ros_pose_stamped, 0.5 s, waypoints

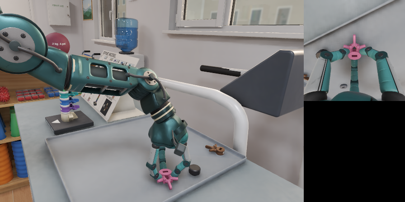R 580 -83 881, 0 -1 -100, -60 80 0, 26, tips 0 -22 153, 20 12 153, -16 9 152. Base. Camera 272 -439 1231, 55 77 -31, 82 -57 4
pose: {position: {x: 0.5803, y: -0.0827, z: 0.8809}, orientation: {x: 0.316, y: -0.949, z: 0.003, w: 0.002}}
gripper: {position: 0.0259}
thumb: {thumb_x: 0.0000, thumb_y: -0.0224, thumb_z: 0.1528}
index: {index_x: 0.0200, index_y: 0.0116, index_z: 0.1529}
middle: {middle_x: -0.0158, middle_y: 0.0091, middle_z: 0.1519}
base: {forward: 0.0000, left: 0.0000, turn_left: 0.000}

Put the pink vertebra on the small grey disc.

pose: {position: {x: 0.5785, y: -0.0783, z: 0.8941}, orientation: {x: 0.294, y: -0.956, z: 0.003, w: 0.002}}
gripper: {position: 0.0112}
thumb: {thumb_x: 0.0000, thumb_y: -0.0170, thumb_z: 0.1510}
index: {index_x: 0.0133, index_y: 0.0082, index_z: 0.1505}
middle: {middle_x: -0.0127, middle_y: 0.0071, middle_z: 0.1506}
